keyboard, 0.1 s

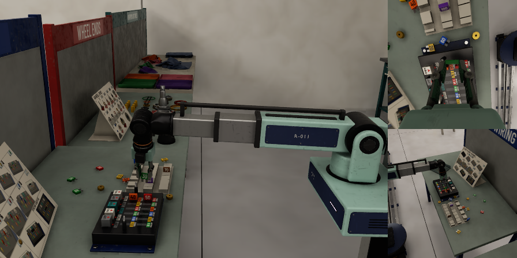R -167 590 1221, -3 95 30, 98 8 -16, 28. Base. Camera 1578, 1 32 95, 100 -2 0

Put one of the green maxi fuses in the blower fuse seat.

> d3 f11 s12 i2 q1 l1 x12
